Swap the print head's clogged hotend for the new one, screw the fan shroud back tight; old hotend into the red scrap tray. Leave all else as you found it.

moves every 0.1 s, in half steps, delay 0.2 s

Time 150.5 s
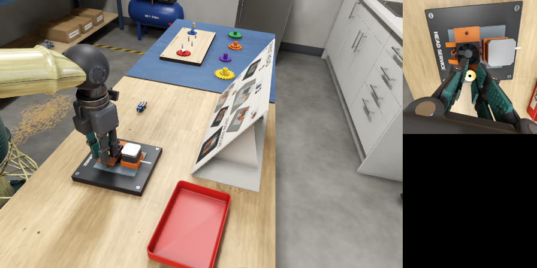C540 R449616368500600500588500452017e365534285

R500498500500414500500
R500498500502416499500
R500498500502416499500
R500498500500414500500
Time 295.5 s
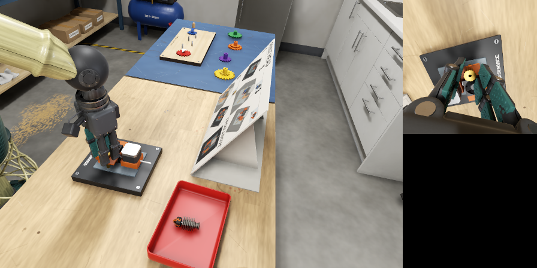C540 R449617368501600502427499568028e353502322

hold
R498500501500482500500
R499500503500446500500
R500500500500420500500
R502500499499412498500
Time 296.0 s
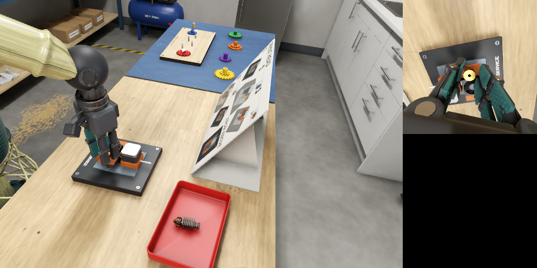C540 R448616368500600501419499559028e353503320

R502500499499412498500
R500500500500410500500
R500500500500410500500
R500500500500412500500
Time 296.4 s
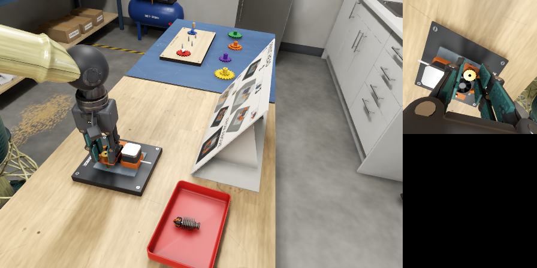C540 R449616368500600501400500496028e356511307

R499500503500412500500
R501502502500410500500
R500502500500410500500
R500500500499412498500
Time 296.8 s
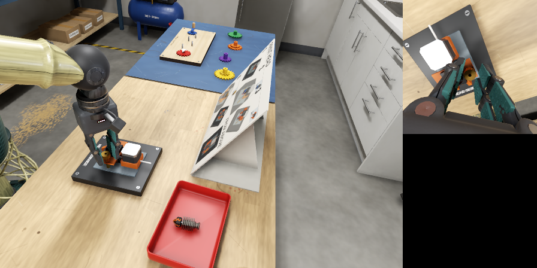C540 R449616368500600501426500433028e360521296

R498500501501412497500
R499500503500410500500
R500500500500410500500
R501500502500410500500
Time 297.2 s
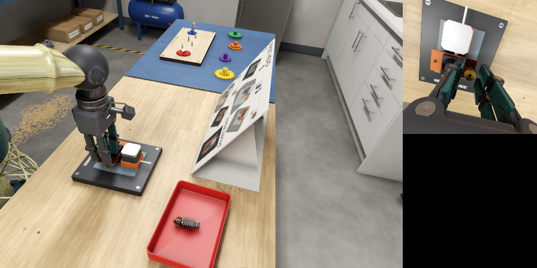C540 R448616368500600501485501401028e364530287

R500502500500410500500
R500502500500410500500
R500500500499422498500
R501500502499458498500
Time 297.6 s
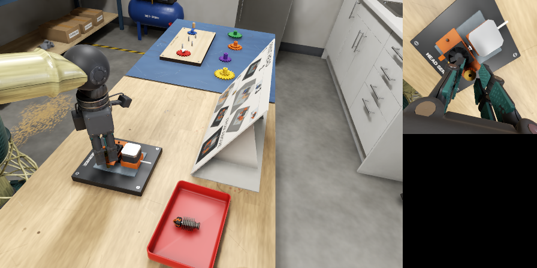C540 R449616368500600501552501415028e367539282

R501500502500488500500
hold
R498500501
hold
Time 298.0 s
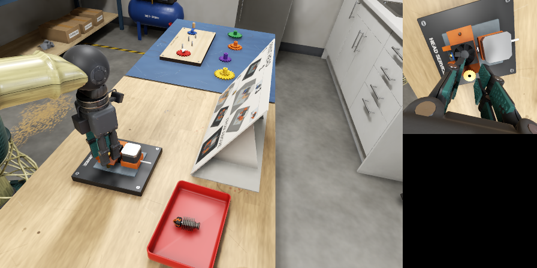C540 R449617368500600500574500432028e368544280

hold
R501498502500500500472
hold
hold
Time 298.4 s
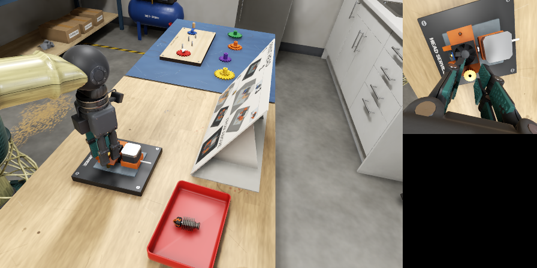C540 R449617368500600500573500432028e368544279

hold
hold
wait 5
R498500501500510500500
R500500500500540500500
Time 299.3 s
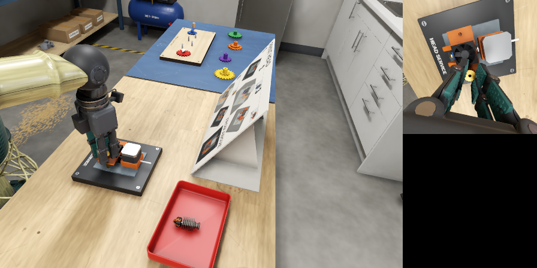C540 R449616368500600500573500432017e368544280

R500500500501566502500
R500500500501576502500
R500500500501578502500
R500500500501578502500
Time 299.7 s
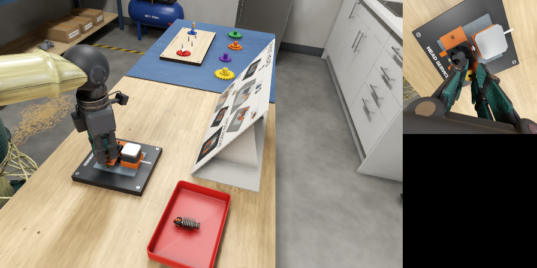C540 R449616368500600501552500414017e367540281

R500500500501578502500
R500500500499578503500
R498500501499578503500
R499500503500578500500
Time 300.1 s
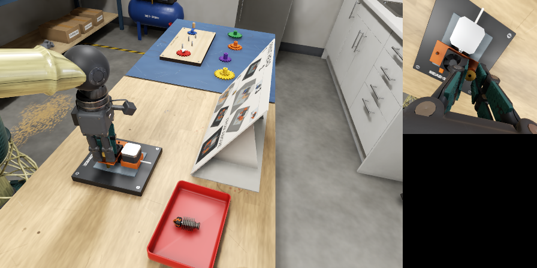C540 R449616368500600501494501400017e364532286

R499500503500576500500
R499500503500576500500
R501500502501578502500
R501500502501578502500
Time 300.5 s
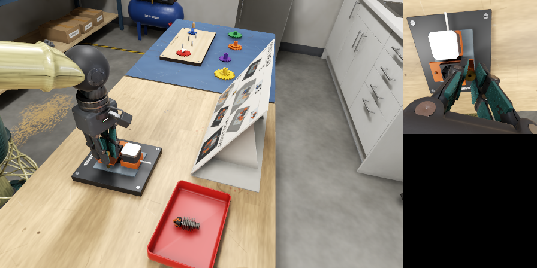C540 R449616368500600501439501421017e361524292

R501500502499578503500
R501500502498576501500
R501500502498576501500
R501500502500578500500
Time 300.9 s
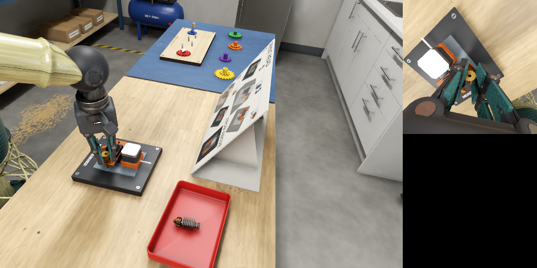C540 R449617368500600502405501469017e358516300

R501500502501578502500
R501500502501578502500
R501500502498576501500
R501500502498566501500
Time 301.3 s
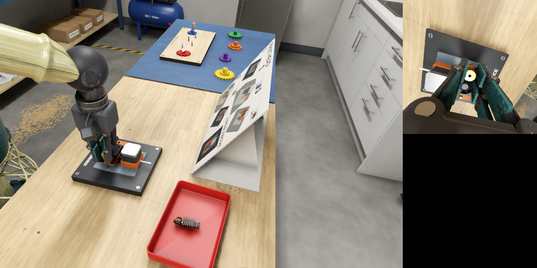C540 R449617368501600502404500528017e355508311

R501500502498538501500
R500500500500512500500
hold
hold
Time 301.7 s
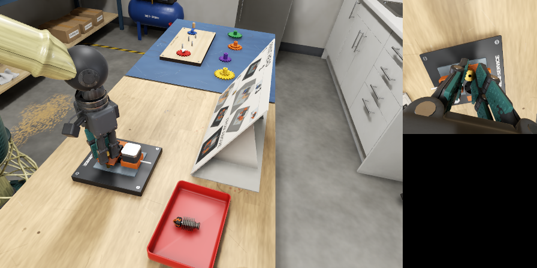C540 R449617368501600501427500568017e353502321

R500500500500500500515
R500500500500500500511
hold
hold
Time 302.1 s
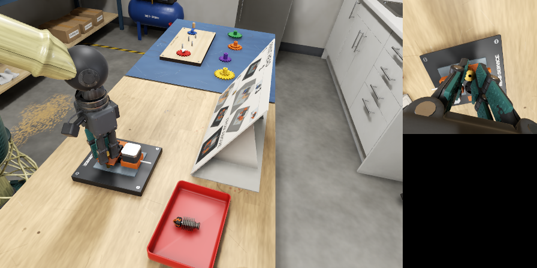C540 R449617368501600501427500569022e353502321

hold
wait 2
R500500500500488500500
R501500502500454500500
R500500500500424500500
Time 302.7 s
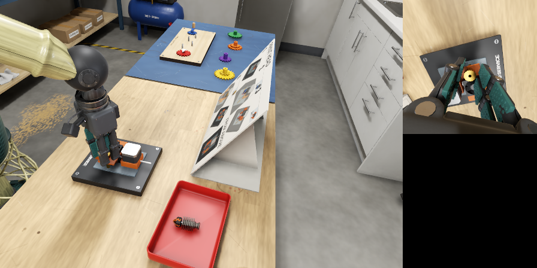C540 R449617368501600501427500568028e353502321

R500500500499412498500
R500500500499410498500
R499500503500410500500
R500500500500412500500
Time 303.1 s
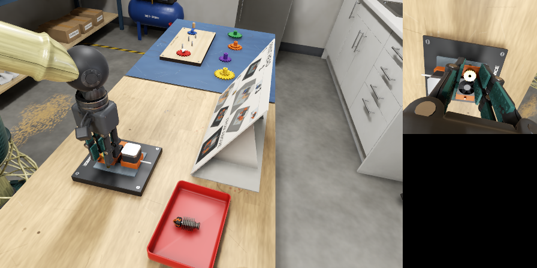C540 R449617368501600501403500526028e355508311

R500500500500412500500
R500500500500410500500
R501502502500410500500
R501502502500412500500
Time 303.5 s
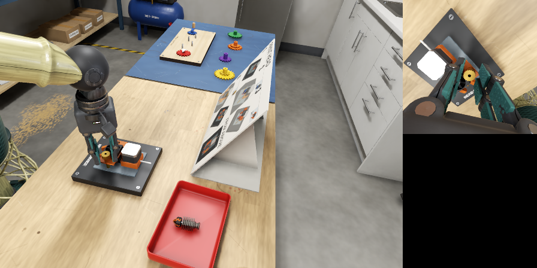C540 R449616368500600501409501458028e359518298

R500500500499412498500
R500500500499410498500
R498500501500410500500
R501500502500410500500
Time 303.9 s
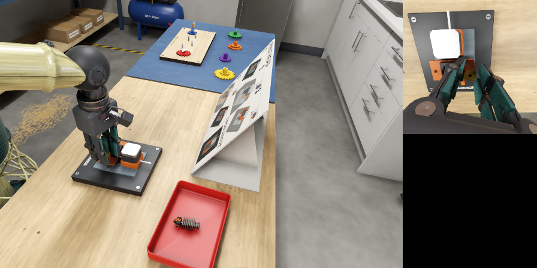C540 R449616368500600501456501410028e363528289

R501500502500410500500
R500502500500412500500
R500502500500412500500
R500500500500416500500
